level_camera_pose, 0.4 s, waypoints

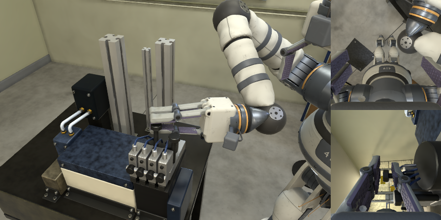R -16 319 391, -99 -5 -10, -4 99 -10, 21. L 247 238 360, 0 100 0, -42 0 91, 120. Camera 546, -1 59 80, 100 1 0
R496580348401495490496599490021 L562559340500600500458500591120

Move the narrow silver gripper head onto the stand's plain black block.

R498579354401495489496599491021
